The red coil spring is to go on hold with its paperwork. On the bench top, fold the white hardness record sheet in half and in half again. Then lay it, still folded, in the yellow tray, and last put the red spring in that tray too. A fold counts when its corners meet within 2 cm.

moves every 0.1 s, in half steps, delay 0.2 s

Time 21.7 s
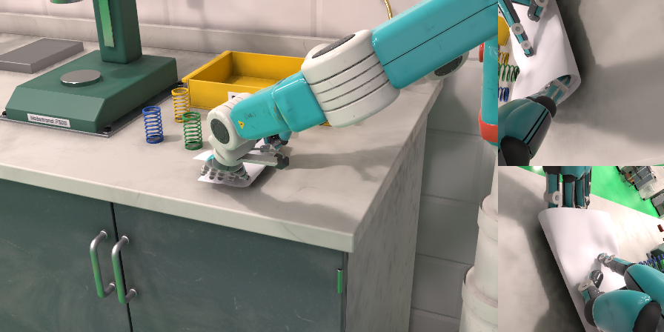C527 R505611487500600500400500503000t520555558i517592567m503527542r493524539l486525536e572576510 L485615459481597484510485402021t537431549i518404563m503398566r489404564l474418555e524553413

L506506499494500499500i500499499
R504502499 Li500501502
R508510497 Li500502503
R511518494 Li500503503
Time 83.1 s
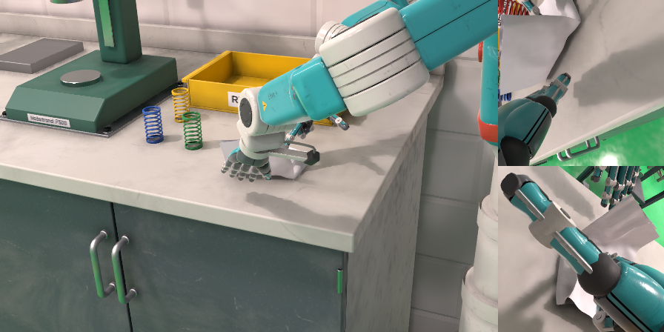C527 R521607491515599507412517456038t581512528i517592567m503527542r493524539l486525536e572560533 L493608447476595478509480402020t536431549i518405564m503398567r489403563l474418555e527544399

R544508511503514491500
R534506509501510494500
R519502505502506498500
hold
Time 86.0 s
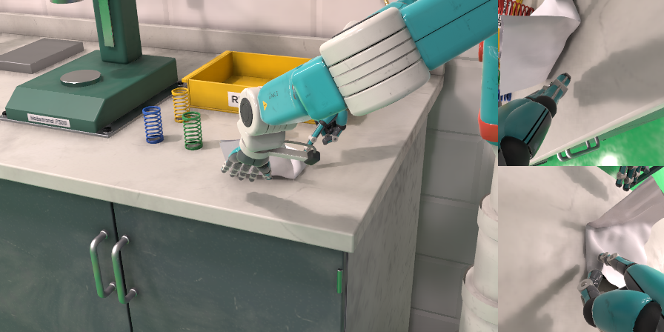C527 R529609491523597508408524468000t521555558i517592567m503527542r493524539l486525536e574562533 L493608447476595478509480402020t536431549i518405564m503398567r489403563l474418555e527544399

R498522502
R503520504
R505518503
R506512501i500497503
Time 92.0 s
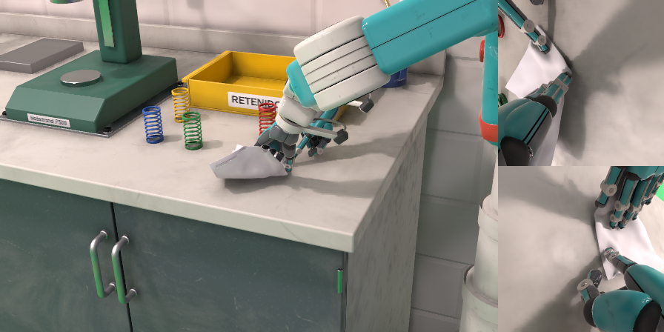C527 R524615495521598507408522468000t521555558i518598560m503527542r493524539l486525536e574564531 L501610463465582455521460411022t538432549i519403561m505397565r489403563l474418555e522550415

L487506480510496496500i498504505m498504505
L487508482510496496500t499500500i498504505m498503504
L487508482510496496500t501500500
L487508480510496496500t501500500m498504504
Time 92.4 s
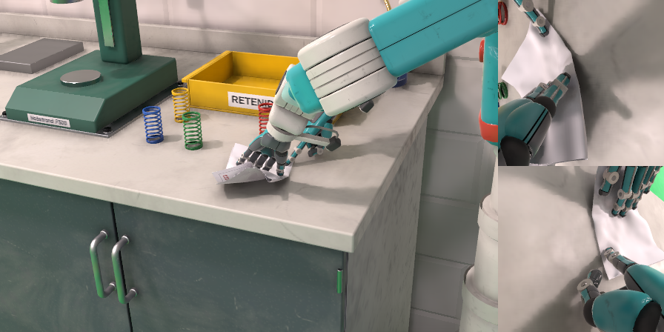C527 R524615495521597507408522468000t521555558i518598560m503527542r493524539l486525536e574564531 L498611460467585460522466409020t536431549i518404562m504398567r489403563l474418555e523550411

L489506484508498497500i499505505
L494504491
hold
Li499504505
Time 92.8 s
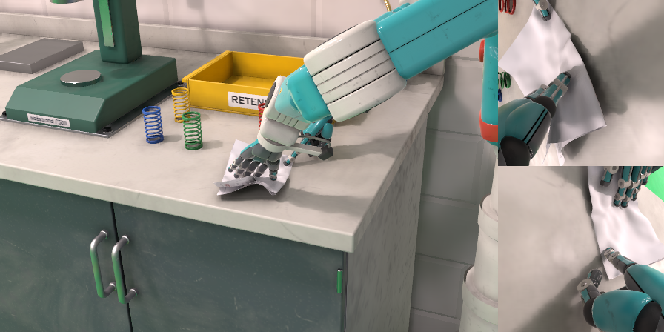C527 R524615495521597507408522468000t521555558i518598560m503527542r493524539l486525536e574564531 L496613457470589466522472407020t537431549i518405563m503399567r489403563l474418555e524550408

hold
R504502499
R504496499
R504488499 Lm500503503
R509482503502496498500
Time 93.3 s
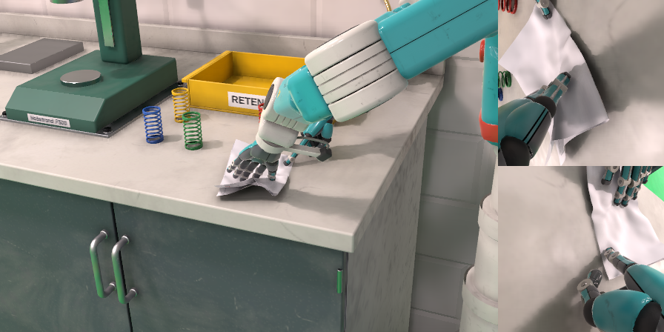C527 R524615495522597507408523468000t521555558i518597561m503527542r493524539l486525536e573564531 L496613457470589466522472407019t537431549i518405564m502399568r489403563l474418555e524550408

R513482508500490502500e503484518 L501502496
R520488513497480505500 Lm502502502
R523494519495472507500 Li501504504
R518502523495468509500 Lm503501502
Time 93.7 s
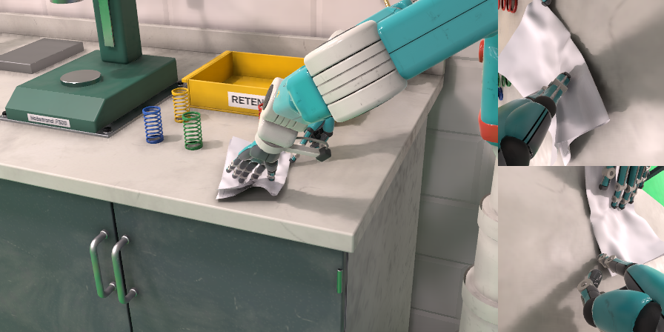C527 R526612496520598509411522461000t521555558i517591568m503527542r493524539l486525536e575561535 L496613457470589466522472407019t537431549i516406564m501400568r489403563l474418555e524550408

R508506525495470509500
R501504516497482505500 Li501503503m503501501
R499500506498494502500 Li502503503m503501501
Lm504501501
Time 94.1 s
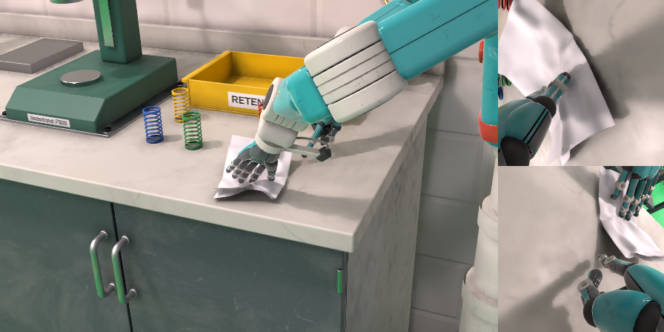C527 R528613501513599509419516444000t521555558i517591568m503527542r493524539l486525536e578559539 L496612457470589466523472407019t537431549i516406565m501400569r489403563l474418555e524550408

Lm504501501
Li502503503
R496502499500494502500
R480506501499486504500 Li502502502m504501500
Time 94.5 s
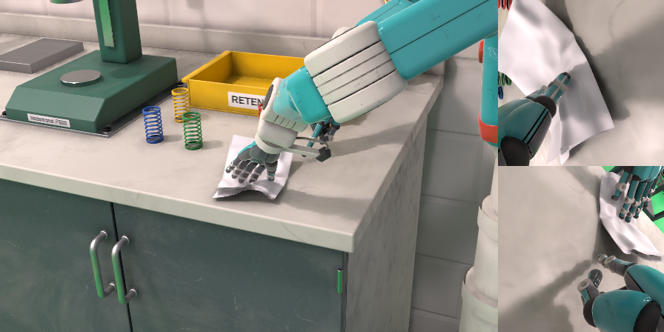C527 R528613501513599508419515443000t521555558i517591568m503527542r493524539l486525536e579559539 L495612457470589466523472407019t537431549i517406565m502399568r489403563l474418555e524550408

R467506499497480505500
R463504494497480505500 Lm504500500
R465502485497484505500 Lm503501501
R467498481496488503500 Lm502501501
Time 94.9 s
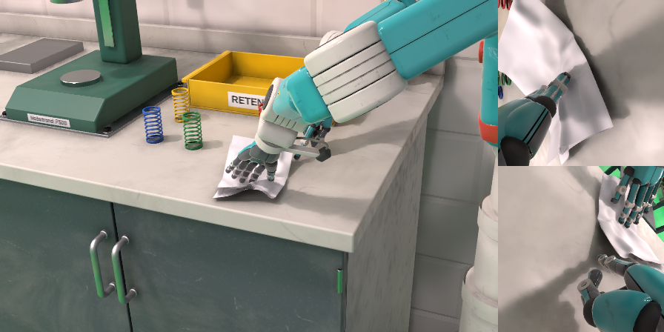C527 R521614501509599508426512434000t521555558i517591568m503527542r493524539l486525536e574559536 L495613457470589466523472407019t537431549i517406564m504399567r489403563l474418555e524550408

R474490478498490502500 Lm502501501
R486478476
R496472472 Lm502501502
R497474468
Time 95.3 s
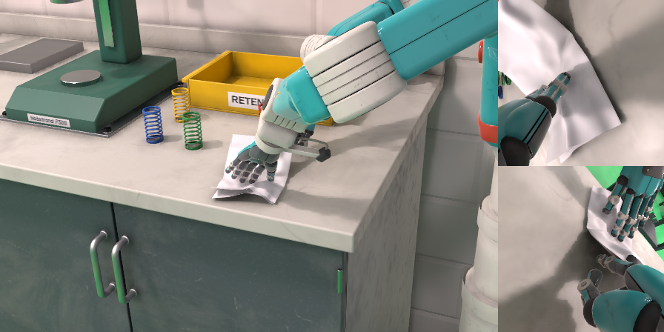C527 R516612496507599507431510428000t521555558i517591568m503527542r493524539l486525536e569559531 L495613457470589466523472407019t537431549i517406564m504399567r489403563l474418555e524550408

R499482466 Lm501501502
R499492468 Li503502502
R500498474
R500504476
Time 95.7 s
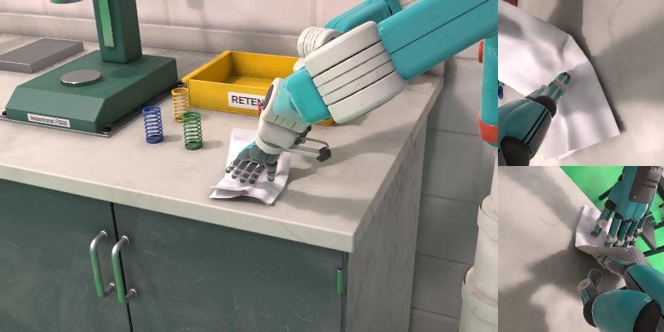C527 R514609489507599507431510428000t521555558i517591568m503527542r493524539l486525536e566558529 L495613457470589466523472407020t537431549i517406564m504398567r489403563l474418555e524550408

R499506482 Lm500502502
R500502490
R504500497 Li503502502m499502502
hold
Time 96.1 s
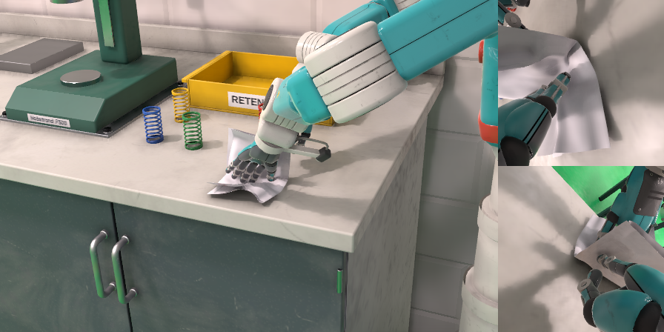C527 R514610486507599507431510429000t521555558i516591568m503527542r493524539l486525536e565559527 L495613457470589466523472407020t537431549i517406564m504398566r489403563l474418555e524550408

hold
Lm499502503
hold
Li504502503m499503503
R501500496 Lm499501501
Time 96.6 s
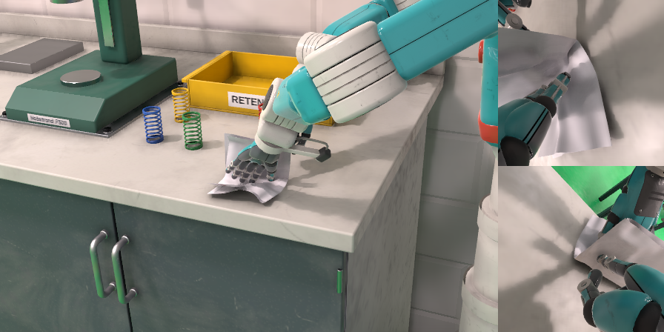C527 R514610486507599507431510429000t521555558i517591568m503527542r493524539l486525536e565559527 L495613457470589466523472407020t537431549i517406564m504398567r489403563l474418555e524550408

R498502490 Li504502502m499502501
R498504490 Li504503504m499502502
R499504494 Li504501501m500502502
R501502496 L502498502
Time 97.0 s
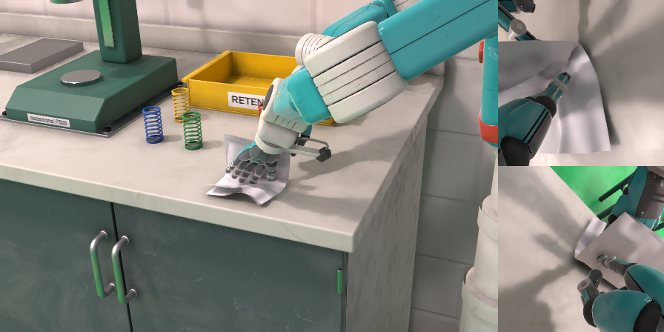C527 R513610484507599507431510429000t521555558i517591568m503527542r493524539l486525536e564559525 L495612457470589466523472407019t537431549i517406565m502400568r489403563l474418555e524550408

L502492502m500501501
L504488497
L502484489i502501500m500499499
R504500499 L498480478i498500499
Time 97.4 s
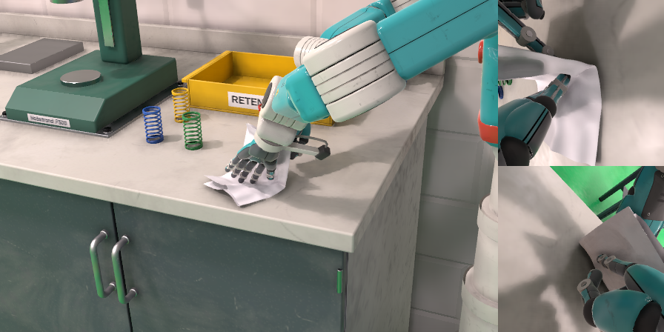C527 R513611484507599507431510428000t521555558i517591568m503527542r493524539l486525536e564560525 L495611456470589465523471407018t537431549i521407566m502401569r489403563l474418555e524549407

R504502497 L495478468i497498498
R504502497 L491476459
R502502498 L488476453
R502504498 L488476453
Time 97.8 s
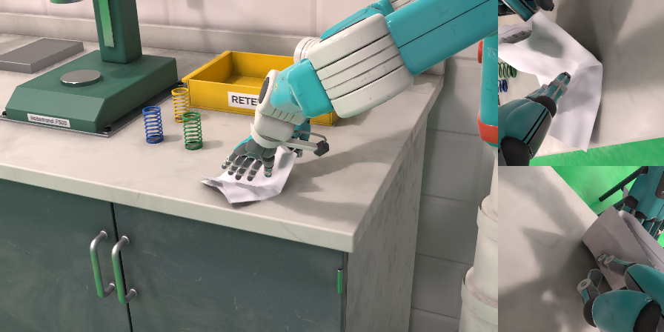C527 R513611483507599507431510429000t521555558i517591568m503527542r493524539l486525536e564560524 L494607450470589465523471407019t537431549i518405564m502399568r489403563l474418555e526546402

R504504497 L489478457
R504504497 L493482467
L496488478
R504500499 L500492490
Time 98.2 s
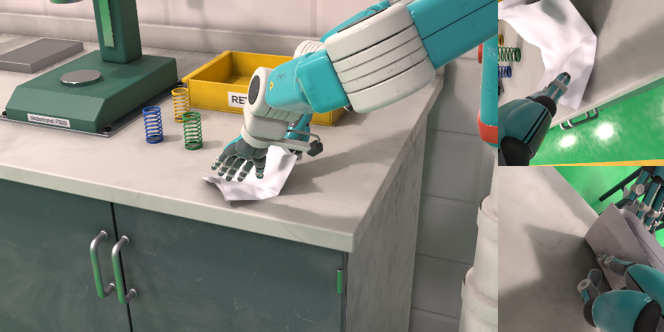C527 R513612482507599507431510429000t521555558i517591568m503527542r493524539l486525536e563560523 L491603441470589465523471407019t537431549i518405564m502399568r489403563l474418555e529542396

R504500499
L504498499
hold
hold
hold
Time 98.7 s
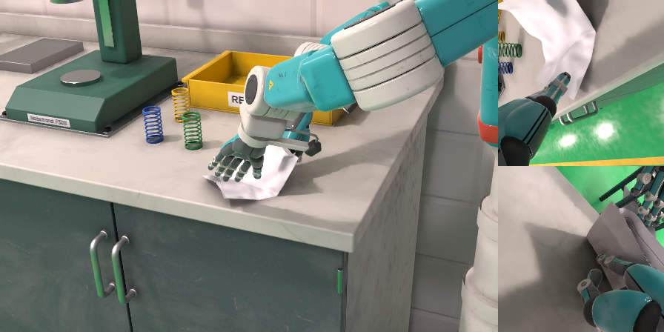C527 R513613482507599507431510429000t521555558i517591568m503527542r493524539l486525536e563561523 L491602440470589465523471407019t537431549i518405564m502399568r489403563l474418555e530542395

hold
R504498501
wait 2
L498498512498514502500e488492514
L492496524495530505500e481492523
L486494529493538507500e482496525
L489494530493540505500e484500525
L491494530495538505500
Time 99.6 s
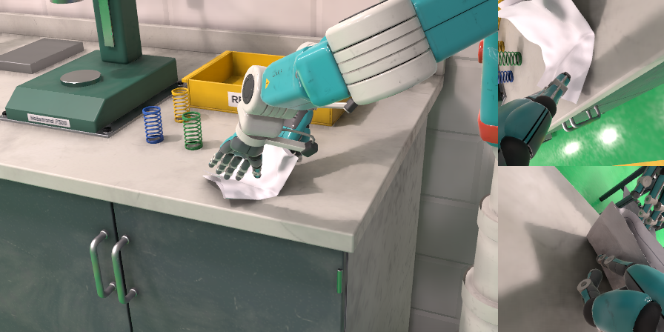C527 R513613482507599507431510429000t521555558i517591568m503527542r493524539l486525536e563561523 L488602443462587468507469405019t537431549i518405564m502399568r489403563l474418555e527540398

L490494528495538505500
L488494528493538507500
L488494528493538507500
L488494528493538507500
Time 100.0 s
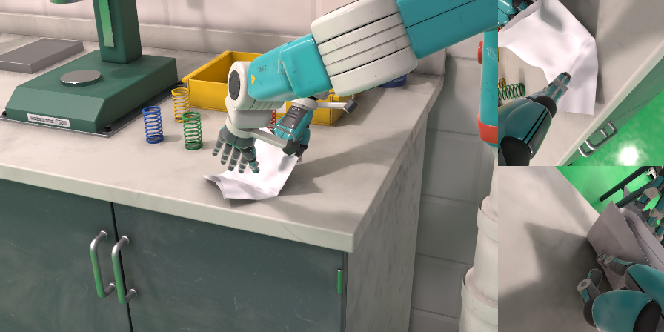C527 R513613482507599507431510429000t521555558i517591568m503527542r493524539l486525536e563561523 L485601449452584476485465408019t537431549i518405564m502399568r489403563l474418555e524540403

L490494528493540505500
L490494528493540505500
L490494528495538505500
L488494528495538507500
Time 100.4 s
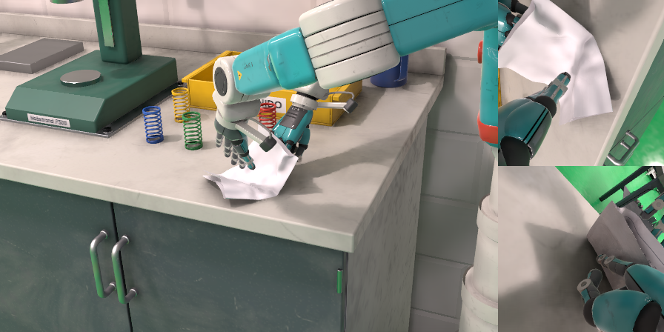C527 R513613482507599507431510429000t521555558i517591568m503527542r493524539l486525536e563561523 L482600455443581486461459417019t537431549i518405564m502399568r489403563l474418555e522541408

L488494526493538507500
L488494528493540507500
L490500526493538505500
L495518521495528505500
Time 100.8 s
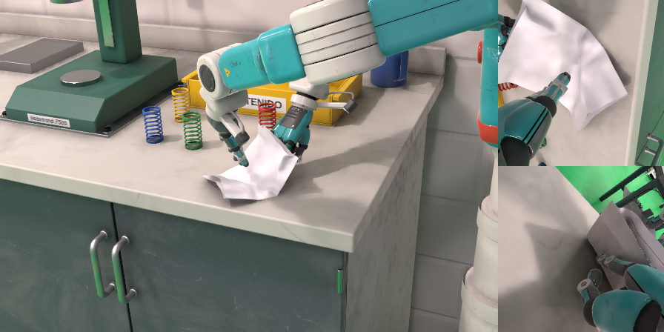C527 R513613482507599507431510429000t521555558i517591568m503527542r493524539l486525536e563561523 L478599461438578499442454433019t537431549i518405564m502399568r489403563l474418555e520542414

L501536516498516502500
L506536509
L507528505500502502500
L507522503
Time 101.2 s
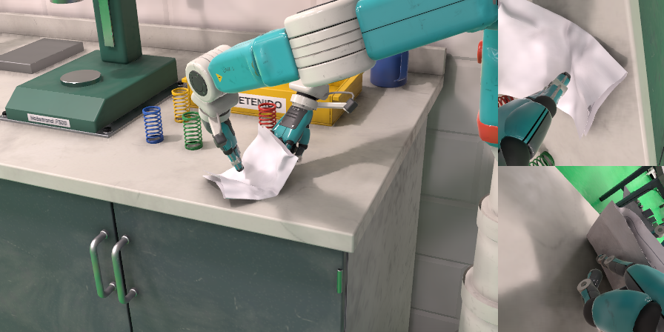C527 R513613482507599507431510429000t521555558i517591568m503527542r493524539l486525536e563561523 L477604465437577508433451445019t537431549i518405564m502399568r489403563l474418555e520547420

L507520503
hold
L506504501498500500500i500502502m501500500
Li502501501
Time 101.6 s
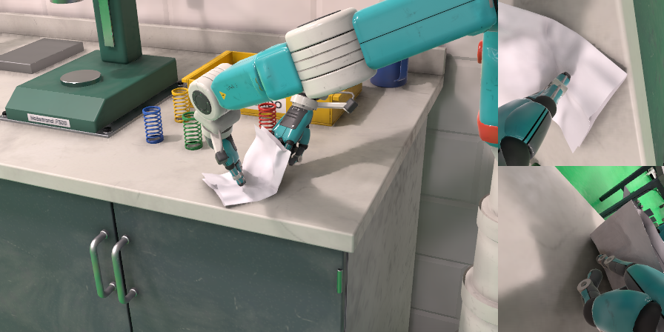C527 R513613482507599507431510429000t521555558i517591568m503527542r493524539l486525536e563561523 L477609466436577509433451445020t537431549i517404563m501399567r489403563l474418555e520549422

Li502502501m503500500
Li502501501m504500500
Li503501501
Lm504500500
